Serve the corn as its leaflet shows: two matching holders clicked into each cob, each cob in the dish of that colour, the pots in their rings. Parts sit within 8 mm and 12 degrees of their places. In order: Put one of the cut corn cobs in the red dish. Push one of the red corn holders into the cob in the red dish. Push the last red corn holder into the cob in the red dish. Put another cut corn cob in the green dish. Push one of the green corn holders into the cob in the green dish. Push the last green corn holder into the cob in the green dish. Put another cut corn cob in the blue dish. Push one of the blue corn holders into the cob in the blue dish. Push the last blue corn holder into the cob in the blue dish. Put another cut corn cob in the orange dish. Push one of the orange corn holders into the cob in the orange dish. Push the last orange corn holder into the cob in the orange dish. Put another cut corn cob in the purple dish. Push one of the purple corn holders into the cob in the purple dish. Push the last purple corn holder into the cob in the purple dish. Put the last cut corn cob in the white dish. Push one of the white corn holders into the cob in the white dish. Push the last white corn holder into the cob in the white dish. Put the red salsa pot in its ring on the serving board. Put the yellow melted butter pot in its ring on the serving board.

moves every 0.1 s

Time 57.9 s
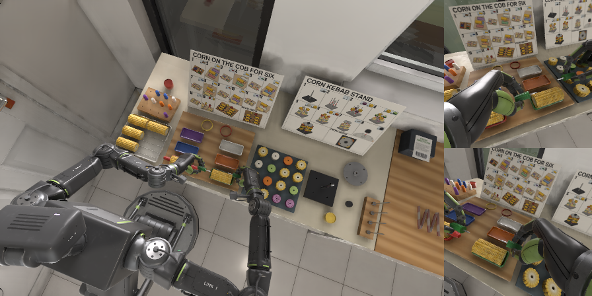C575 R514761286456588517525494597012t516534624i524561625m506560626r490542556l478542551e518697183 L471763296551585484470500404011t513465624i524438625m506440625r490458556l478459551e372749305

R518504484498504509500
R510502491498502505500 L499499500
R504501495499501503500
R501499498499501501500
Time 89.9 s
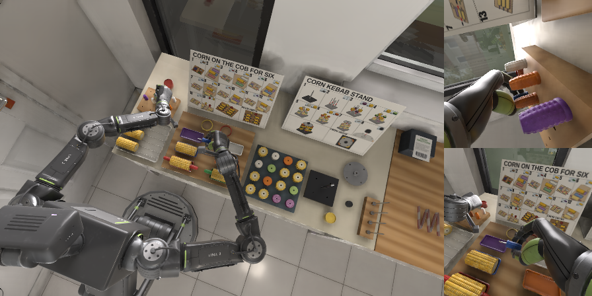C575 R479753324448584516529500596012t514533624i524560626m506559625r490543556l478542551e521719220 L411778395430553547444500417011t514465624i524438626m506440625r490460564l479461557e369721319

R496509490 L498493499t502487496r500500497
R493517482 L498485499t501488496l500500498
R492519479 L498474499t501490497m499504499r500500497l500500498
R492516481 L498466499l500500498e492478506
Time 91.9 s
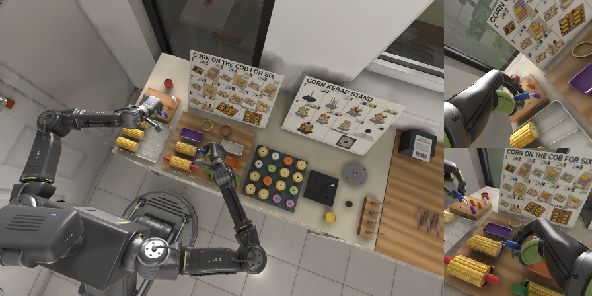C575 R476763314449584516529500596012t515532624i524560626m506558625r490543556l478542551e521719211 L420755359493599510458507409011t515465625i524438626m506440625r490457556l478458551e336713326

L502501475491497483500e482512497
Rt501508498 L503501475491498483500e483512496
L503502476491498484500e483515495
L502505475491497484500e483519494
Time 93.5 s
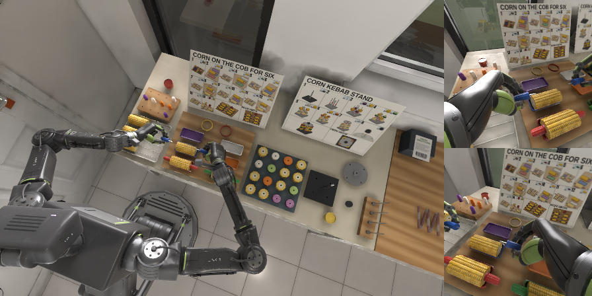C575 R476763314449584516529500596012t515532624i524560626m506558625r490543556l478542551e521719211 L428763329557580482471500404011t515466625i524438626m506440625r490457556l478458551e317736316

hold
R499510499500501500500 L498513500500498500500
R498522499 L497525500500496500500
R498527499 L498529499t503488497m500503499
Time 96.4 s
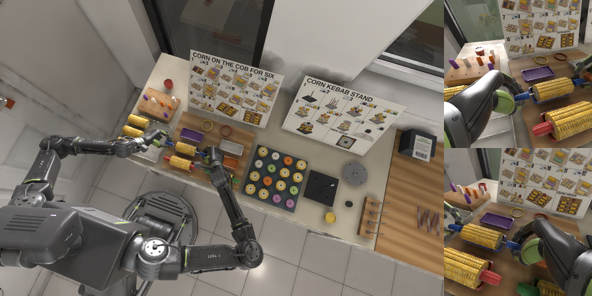C575 R474779315449584517531500595012t515532624i524560626m506558625r490543556l478542551e519726213 L429779329555582485474500403011t515465625i524438626m506440625r490457556l478458551e320744312

R496499500 L502499499
R497499500
L500498499
hold
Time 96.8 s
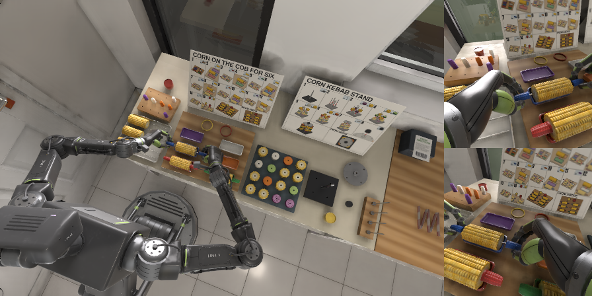C575 R473778315449584517531500595012t514532624i525560626m506558625r490543556l478542551e519726213 L430779329555582485474500403011t515465625i524438626m506440625r490457556l478458551e320744312

hold
hold
R496499500 L501499499
R494499501t502509498 L503499498
R493499502 L504499498
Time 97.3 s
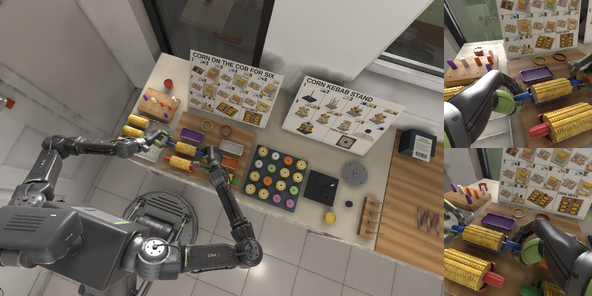C575 R472779316449584517531500595012t514532624i525560626m506558625r490543556l478542551e519726214 L431779328555582485474500403011t514465625i524438626m506440625r490457556l478458551e321744312

R493499502t502510497 L504499498
Rt503511497i499494498m499496498 Lt504487496i499508497m499505498
Rt503512497i498494498m499495498 L501499499t504486496
Li499509497
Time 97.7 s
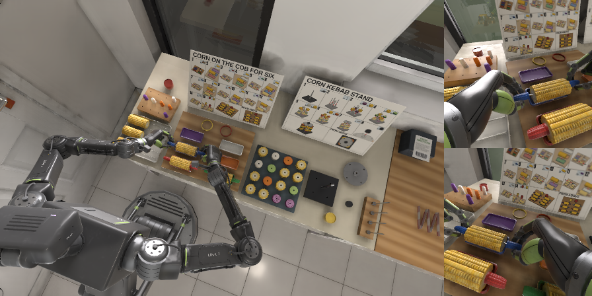C575 R472779316449584517531500595011t514533624i525560626m506559625r490543556l478542551e519727215 L431779328555582485474500403011t514465625i524439626m506440625r490457556l478458551e322745312

Rm500495498
R497499500
Lt504486495
hold
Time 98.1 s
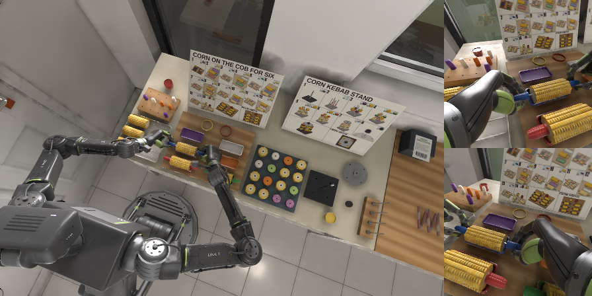C575 R471779316449584517531500595011t513533624i524560626m506558625r490543556l478542551e519727215 L431779328555582485474500403011t514465625i524439626m506440625r490457556l478458551e322745312

Lt503489497i498506498m500504499
L499499499t501497499i499502499m500501499
L498499500t500501500i500499500m500499500
Rt504512496i499493498 L497499500t500503500i501497500m500497500
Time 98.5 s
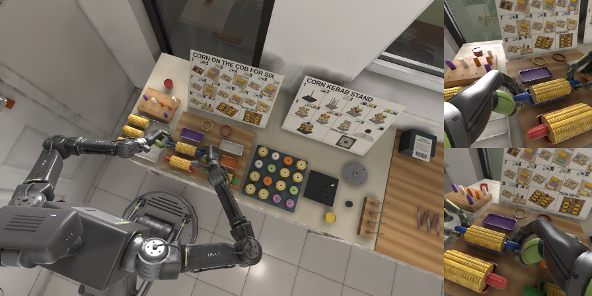C575 R471778316449584517531500595011t514533624i524560626m506558625r490543556l478542551e519727215 L431779328555582485474500403013t514467625i524437626m506439625r490457556l478458551e322745312

L495499501t500505500i501495500m500495500
L494500501t501511500i500490500m500490500r500502504l500502503
L494500502t501508500i499495500m500493500l500501503
L496499501r500502507l501502505
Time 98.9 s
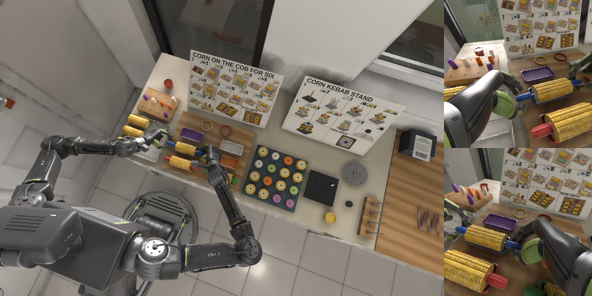C575 R471779316449584517531500595011t515533624i524560626m506558625r490543556l478542551e519727215 L429780329555582485474500403031t515476625i524429626m506430625r490459559l478459553e320744312

Lm501500500r500500504l501501502
Li500501500r500500502l501502503
Lr500500502l501501503
hold
Lr500500502
Lr500500502l500500501
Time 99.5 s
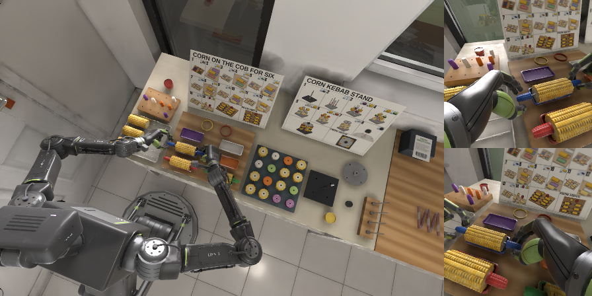C575 R471779316449584517531500595011t515533624i524560626m506558625r490543556l478542551e519727215 L429779329555582485474500403031t515476625i524431626m507431625r490459564l479461558e320744312

Ll500500501
hold
Lr500501501
L500499499501502503500
L502499498502504505500
L504498498502504506500
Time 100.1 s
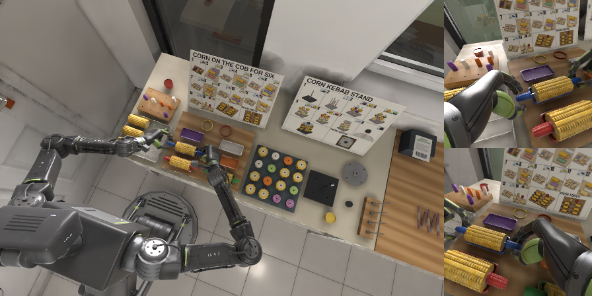C575 R471779316449584517531500595011t515533624i524560626m506558625r490543556l478542551e519727215 L430780329552584485471500404031t515476625i524431626m507431625r490460566l479461559e322743313

L504499498501503506500
L502499498501502504500
hold
hold
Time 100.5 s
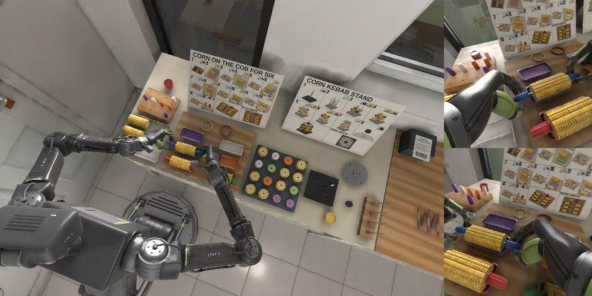C575 R471779316449584517531500595011t515533624i524560626m506558625r490543556l478542551e519727215 L431780328546587484468499405031t515476625i524431626m507431625r490460566l479461559e325742315

Lt500494500i500505500m500505500
Li500506500
Lt500494500i500506500m500505500
Lt500495500i500506500m500505500
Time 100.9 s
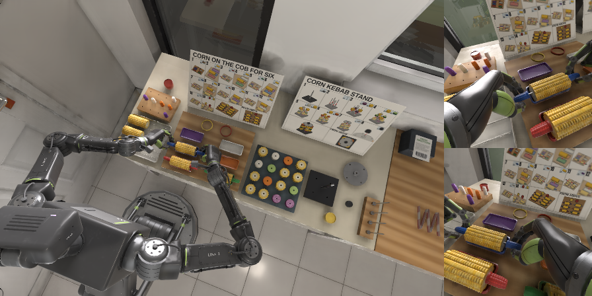C575 R471779316449584517531500595011t515533624i524560626m506558625r490543556l478542551e519727215 L431780328546587484468499405019t515470625i524437626m507436625r490460566l479461559e325742315

Lt500495500i500506500m500505500
Lt500495500i500506500m500505500
Lt500500499i499501499m500505500
Lt500500499m500503500
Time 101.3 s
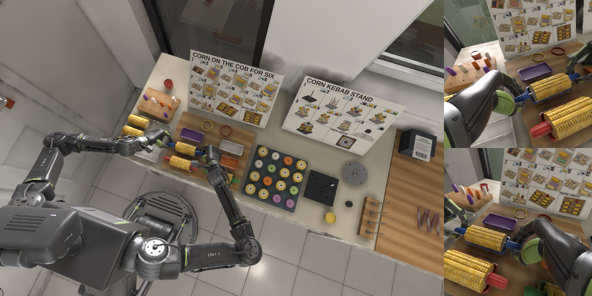C575 R471779316449584517531500595011t515533624i524560626m506558625r490543556l478542551e519727215 L431780329546587484468499405014t515469625i524439626m507441626r490460566l479461559e324742315

Lt501492498i499506498m500502499r500500499
Lt501486497i499508498m499502498r500500497l500499498
Ll501500497
Lm499503498r500500497l501499497
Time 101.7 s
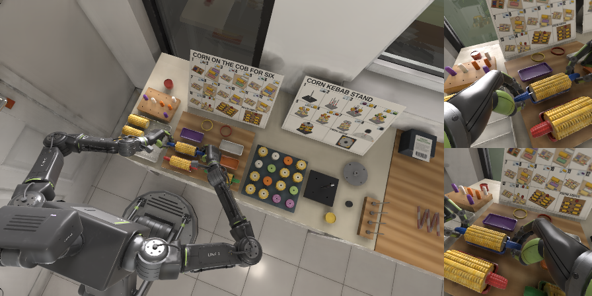C575 R471779316449584517531500595011t515533624i524560626m506558625r490543556l478542551e519727215 L431780328546587484468499405012t515467625i524439626m506441625r490460564l479461557e325742315

Lt501490497i499508498m500504498r500500497l501499497
Lr500500497
hold
Rt502514496i498491497 L499499500500501501500t501488496i498509497m500505498r500499497l500500498
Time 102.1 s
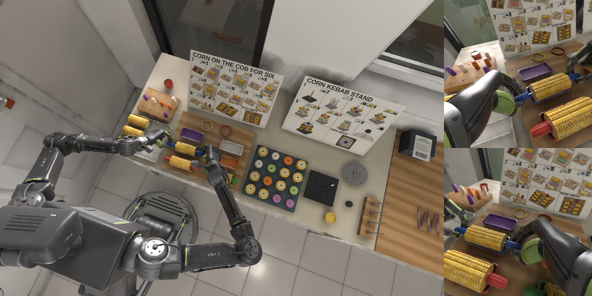C575 R471779316449584517531500595011t515533624i524560626m506558625r490543556l478542551e519727215 L431780329546587484468499405012t515467625i524439626m506441625r490460561l479460554e325742315

R497499500500501500500t503523492i497486495m500491496r500499501l500500501 L503497499501501503500t502480493i498513496m500508496e509494505
R494499501500502499500t504527489i497484494m500488495 L508496499502500506500t503472489i497517494m499513494l500499498e517493507
R492499502t504528488i497483493 L509496498t504470487i497518493r500499498e517495505
R491499502500501500500m499487494r500501499l500500499 L508498496501501502500l500499499
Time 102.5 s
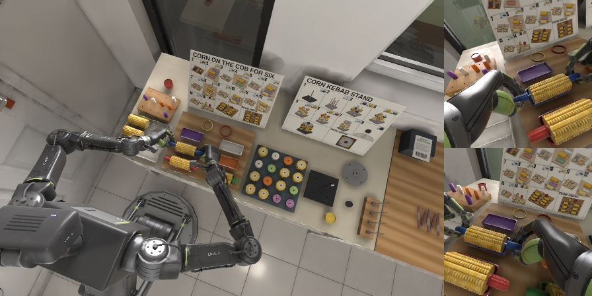C575 R471779316450585518533500594010t513534624i524559626m506558625r490542557l478542552e518728215 L433779329540590486469499405010t513467624i525441626m506442625r490459558l479459552e329739317

R489499503t506528489i497485494 L508498495i496516494m499513494r500499498l500499499
R487499503t508528488 L510498494t507469487
R486499503 L511498493
R485500503t507529488 L511499493t507469487i497516494r500499499
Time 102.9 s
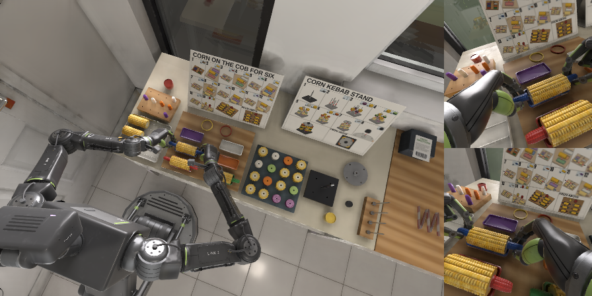C575 R469778317451585518534500594010t511533624i523558625m505558625r490543556l478542551e518729216 L434779329539591486469499405010t511467624i523442626m505442625r490458557l478458551e331739317

R486500503 L510499494
R486499502 L509499493
L509499493
L509499493499502498500
hold
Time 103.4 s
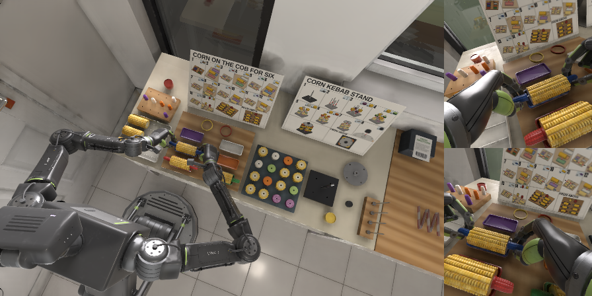C575 R469778317452586518535500594010t510533624i522558625m505558624r490543556l478542551e518730217 L435779329539591487469499405010t510467624i523442626m505442625r490457556l478458551e332739317

hold
R485500503 L510499492
R484500503 L511499492
L511499492
R487500502 L508499494
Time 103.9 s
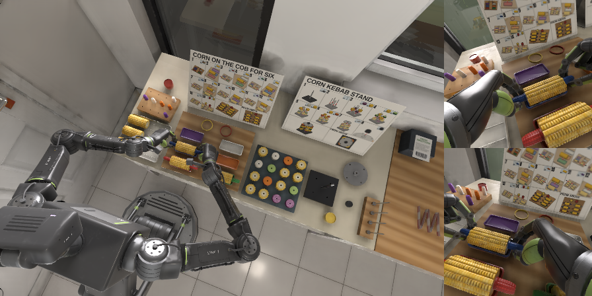C575 R468779318452586518535500594010t510533624i522558625m505558625r490543556l478542551e518730218 L436779329539591486469499405009t507467624i523443625m505442625r490457556l478458551e333739317

hold
hold
R493500500 L502499495
R498500498t506522492i499489496m500490495 L497499497t508476492i499511496m500509496
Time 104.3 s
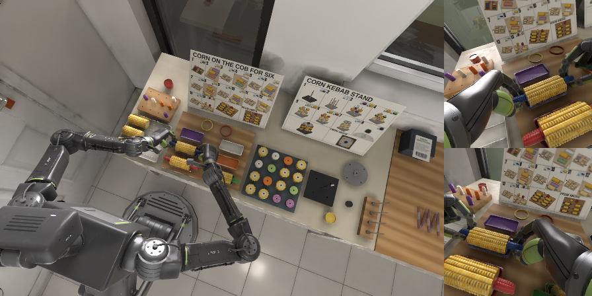C575 R468779318451585518534500594010t510533624i523558625m505558625r490543556l478542551e518730217 L435779329540591486469499405010t508467624i523442626m505442625r490457556l478458551e333740317

R499500498t502508498i500496499m500497499 L496499498t502492498i499504499m500503499
R499498498t499499500i500501500m500501500 L497498498t498501500i499500500m500499500
R499489498t498497500i499503500m500503500 L497489499t498503500i499498500m500497500
R498479499t499500500i499500500m500500499 L497479501t498504499i500496499m500495499
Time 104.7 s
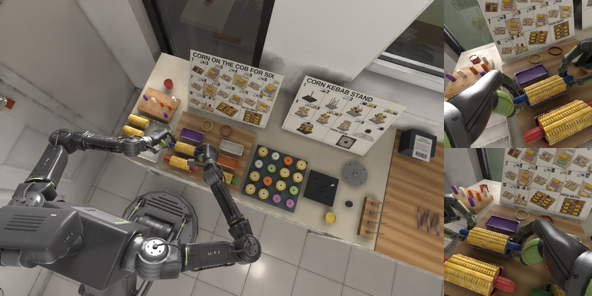C575 R468777317450585518534500594014t510531624i523560625m505560625r490543556l478542551e518729216 L435777328540590485468499405015t508470625i523440626m505440625r490457556l478458551e331739317

R493470503500500499500t499499500i499501500m500502500 L494472507501501500500t503508500i500490499m500490500r500500503l501502502
R484468508499500498500t500495500i500506500m500506500r500499501l500500501e501495517 L489471515502502501500t506506500i501492499m501493500r500501504l500501503e492479509
R471473515498500495500t503492500i501509500m500510501r500498503l500499504e496503533 L481479527504503503500t506503500i501495500r500502507l501502506e484477508
R461480520497500493500t504496500i501506500m501505500r500497505l501497504 L475488536506504504500t504499500r500501504l500501504e477481504
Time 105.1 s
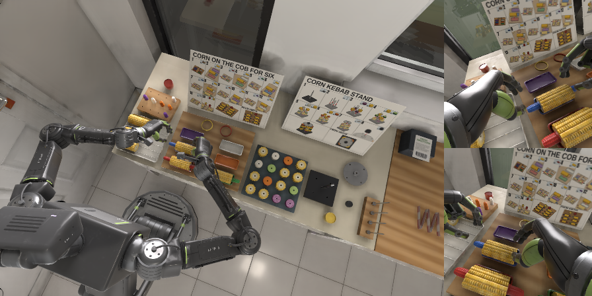C575 R460764321454587516533500594027t511525624i523567625m505567625r490542558l478541553e518728224 L429766337537592488464502407030t513476624i524431625m506432625r490459562l479460556e327731321

R455487523497500492500t504495500i501506500m501506500r500498506l501499504 L471494542506504503500t502498500m501500500r500500503l500500503e474485501
R452490524497500492500t503496500i501505500m501505500 L470495544507504503500i500501500r500500502l500500502e475487499
R451493524497500492500i501505500l500500502 L470495544507505504500t501499500e478486499
R451495524497500492500t501496500i500504500m500504500r500500502l500500502 L470495543507505504500r500500502e482485499
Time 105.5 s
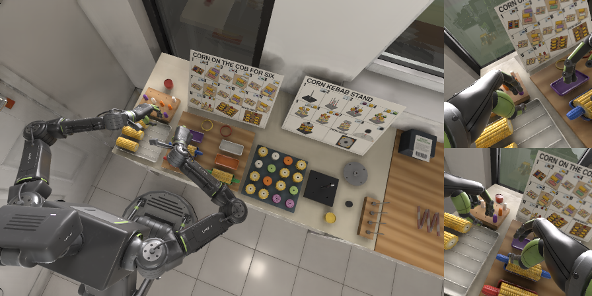C575 R442761330464592513533500594036t515521624i524572625m506572625r490540563l478540556e507733249 L417765353532595494459508409028t514475624i524432625m506432625r490459564l479460558e317725320

R452498524497500491500i500503500m500503500r500500502 L471496543507504504500r500500502l500500501
R452499524497500491500t500496500i500503500m500504500r500500502l500500502 L471496543507504504500t500499500r500501502
R452499524497500492500r500500502e455493547 L471497542507505504500
R452499524497500492500t500497500i500503500m500503500e451489544 L470496543507505504500
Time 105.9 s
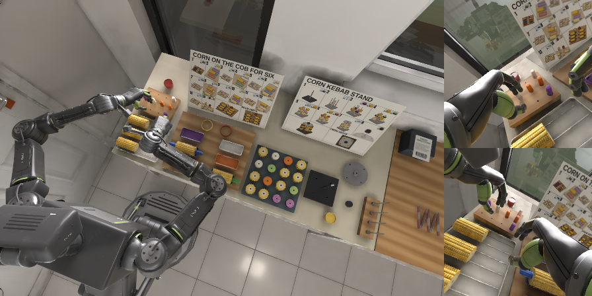C575 R422761340476597508533501594044t515517624i524576625m506577625r490540565l478540558e488732271 L404764372526597501452514414027t515474624i524432625m506432625r490460566l478460559e310720319

R452500524497500491500l501500501e448489538 L471496543507504504500
R453503523497500491500t500497500i500503500m500503500l501499501e445490532 L471496542507504504500
R454506523498500492500e444488527 L472495542507505504500
R456508522498500493500t500497500i500503500m500502500e447480523 L472496542507505504500t500499500
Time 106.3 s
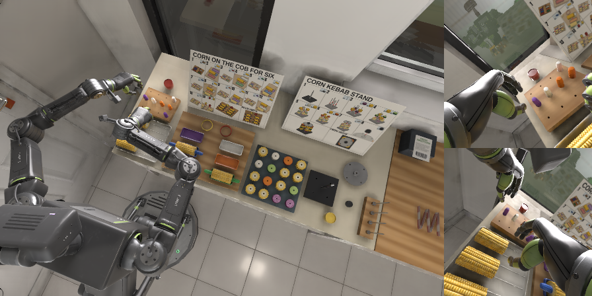C575 R401763350489599503533501594050t515515624i524579625m506580625r490540566l479539559e464727285 L390762392520597509445519419027t515474624i524432625m506432625r490460566l478460559e309716319

R465507517498500494500i500502500e456476517 L473496542507504504500t501500500m500501500
R476504512499500496500e466480511 L473495540507504504500t500501500
R486502507500500498500e479489505 L478496532506504504500t500501500
R494501503 L485498523505503503500
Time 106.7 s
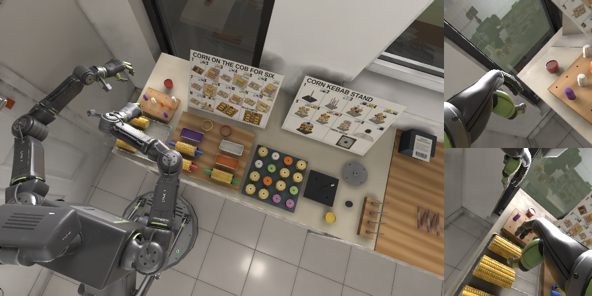C575 R389766356497600501533500594053t514513624i524581625m506581625r490540566l479539560e449719290 L377761410516597517438523425027t515474624i524432625m506433625r490460566l478460559e313716321

R498499501 L491498514
L495498506502501501500
L498498501
hold
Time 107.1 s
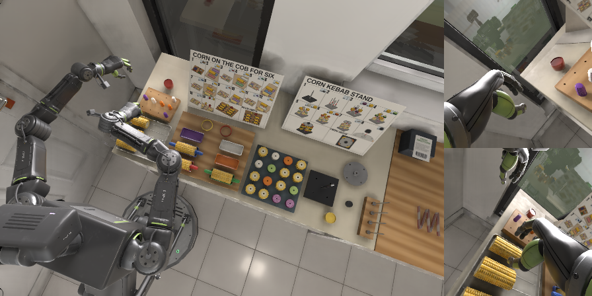C575 R388766356496600501533500594053t514513624i524581625m506581625r490540566l479539560e448719290 L375761414515597519437524426027t515474624i524432625m506433625r490460566l478460559e315716322

L501499499
hold
hold
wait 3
R501499498 L501498498
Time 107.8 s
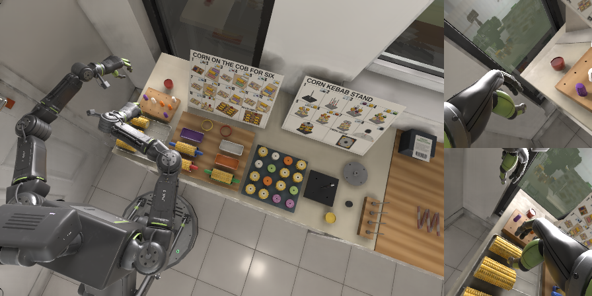C575 R388766356496600501533500594053t514513624i524581625m506581625r490540566l479539560e448719290 L375761414515597519437524426027t515474624i524432625m506433625r490460566l478460559e316716322

R502499498 L502498497
hold
hold
hold
R502510498500500499500
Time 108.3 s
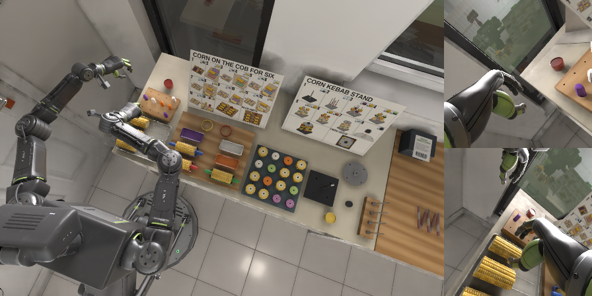C575 R389766356496600501533500594053t514513624i524581625m506581625r490540566l479539560e448719290 L375761413515597519437524426027t515474624i524432625m506433625r490460566l478460559e315716322

R504522497
R504526498 L501498499
R502524499
R500519498
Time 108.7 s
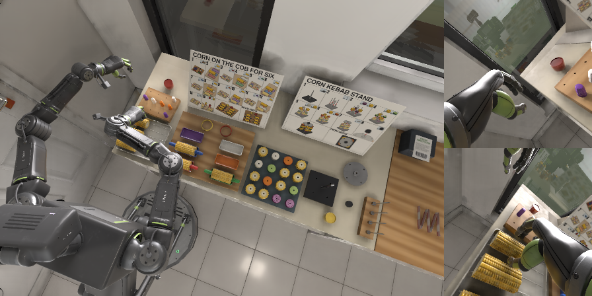C575 R390775356497600501533500594053t514513624i524581625m506581625r490540566l479539560e448725289 L375761414515597519437524426027t515474624i524432625m506433625r490460566l478460559e316716322

R500514498
R501509498
R501505499t500505500i500495500m500495500
R501503499t500505500
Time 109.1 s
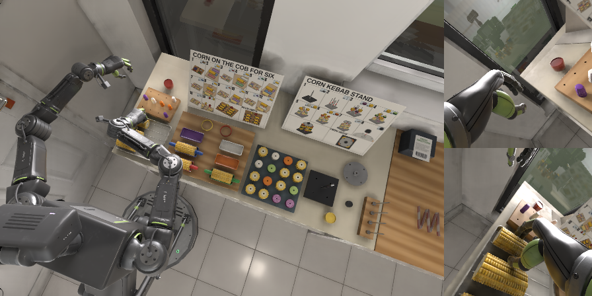C575 R390781356497600501533500594050t515515624i524580625m506580625r490540566l479539560e448727288 L375761414515597519437524426027t515474624i524432625m506433625r490460566l478460559e316716322

Ri500495500m500495500
Rt500504500i500495500m500501500
Ri500499500
Rt501504500i500498500m500497500
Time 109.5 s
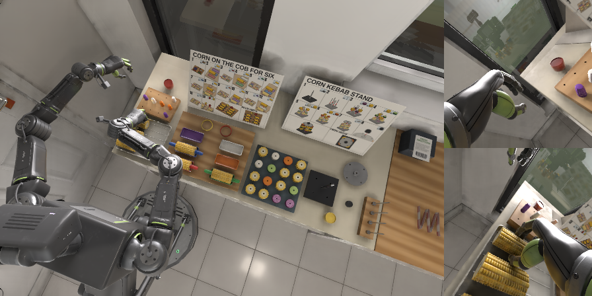C575 R390782356497600501533500594043t515519624i524576626m506578625r490540566l479539560e447727288 L375761414515597519437524426027t515474624i524432625m506433625r490460566l478460559e316716322

Rt501512498i499493499m500492499r500500497l500501498
Rt502520495i499489498m500488497l501500497
Rt502521495i499488498r500500497l501500497
R500498499t502523495i499487498m500488497r500500497l501500497
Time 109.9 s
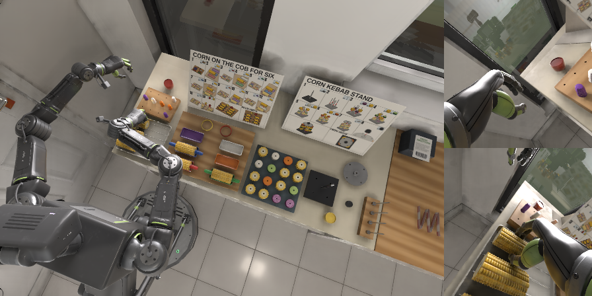C575 R390782356497600501533500594039t515521624i524575625m506575625r490540563l479539557e447727288 L375761414515597519437524426027t515474624i524432625m506433625r490460566l478460559e316716322

R500490499r500500497
R501480498r500500497l500500498e501488504 L501498497501500501500
R503468497t502523494r500500497l500500498e505483505 L507498493504502502500
R506461496e508481505 L514498488508505504500
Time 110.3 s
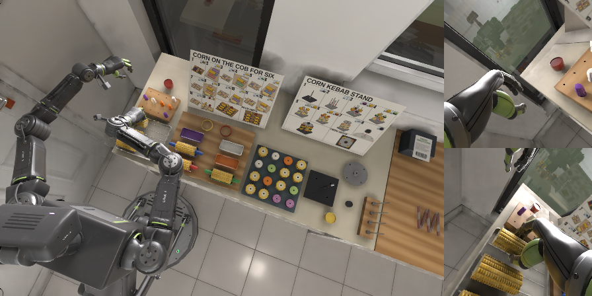C575 R390775356497600501533500594039t515520624i524574626m507574625r491540560l479539554e449723289 L376761413513597521436525427027t515474624i524432625m506433625r490460566l478460559e315716322

R517465491r499501498l500501498e521482502 L519499482511507506500
R530473485e534484498 L522498480513509507500
R540481480e544490492 L525498478513509508500
R546486477r500501498l500501499e547495487 L525499478513509508500
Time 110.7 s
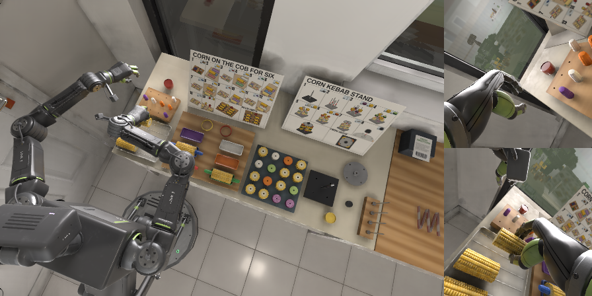C575 R399764352497600501533499594039t515520624i524574626m507574625r490540558l479540552e463717288 L384761407508594534426529439027t515474624i524432625m506433625r490460566l478460559e312716321

R549489476e549498482 L524499478514510507500
R549491475e548498478 L523500479514510508500
R549494475499499500500r500502499l500501499e545499475 L523500479514509508500
R549496476e544499471 L524499479514509507500
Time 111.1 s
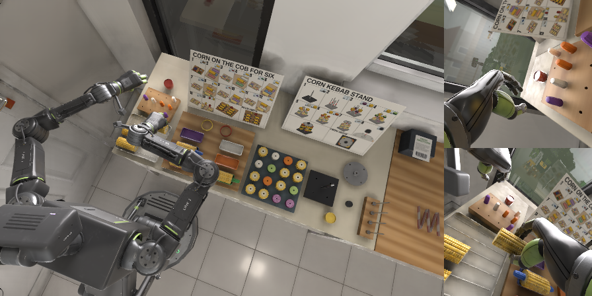C575 R423759341497600502532499595039t515520624i524574626m507574625r490542556l478541551e484716279 L396760398502584554414529458027t515474624i524432625m506433625r490460566l478460559e312719320

R550498475e543499467 L524500479513509508500
R550497475e540499464 L524499479514509508500
R549497475500499500500e538498460 L524500478514510508500
R549498475e535494458 L523500479514510508500
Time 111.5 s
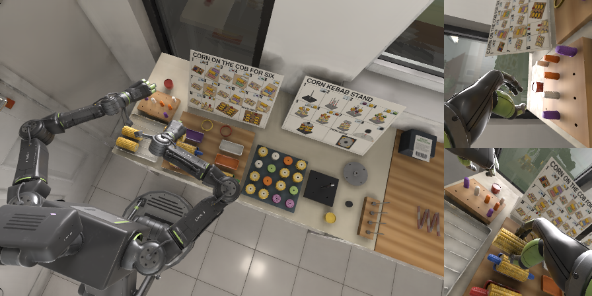C575 R444759332497600501532500595039t515520624i524574626m507574625r490543556l478542551e503715264 L406761390501572570406524477027t515474624i524432625m506433625r490460566l478460559e315723320

R549498476 L523500479514509508500
R549497476 L522501479514509507500
R549497476 L523500479513509507500
R549499475499499500500 L522501480513509508500
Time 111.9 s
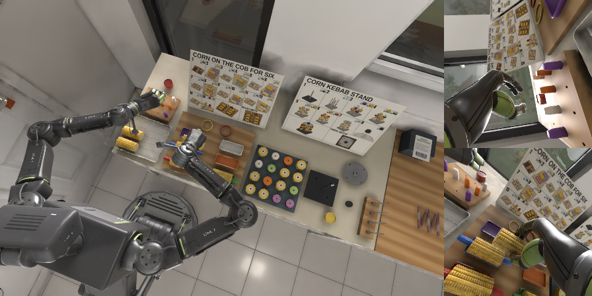C575 R466758322497600501531500595039t515520624i524574626m507574625r490543556l478542551e516713244 L416761382504557582401515494027t515474624i524432625m506433625r490460566l478460559e319727320

R549501475 L522500480514510508500
R548503476 L520501481513509507500
R547505476e509490452 L517500484511507506500
R546505477500499499500 L512500489508505504500
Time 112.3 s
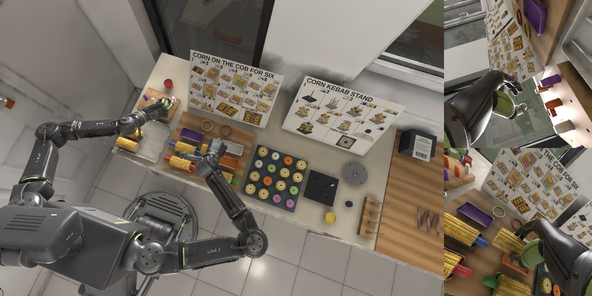C575 R488760312497600501530500595039t515520624i524574626m507574625r490543556l478542551e522710222 L426761375509541591400503509027t515474624i524432625m506433625r490460566l478460559e325730321

R537504481 L506499494505504502500
R526503486 L502500497502502501500
R515500492 L500499499
R508499496
